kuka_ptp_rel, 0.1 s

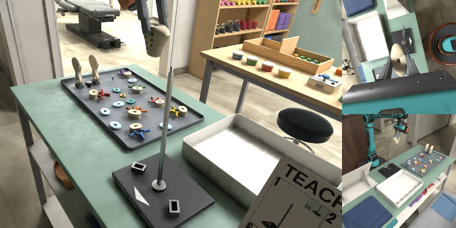R joints -8 1 81 -23 100 -86, 652 0 1147, 2 -39 -92, -100 -2 -1, 35. Camera 337 -446 1268, 56 65 -52, 79 -60 10

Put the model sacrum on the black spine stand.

PTP_REL {A1 1.98, A2 -0.56, A3 0.04, A4 0.02, A5 -0.29, A6 -2.03}
GRIP(25.3)
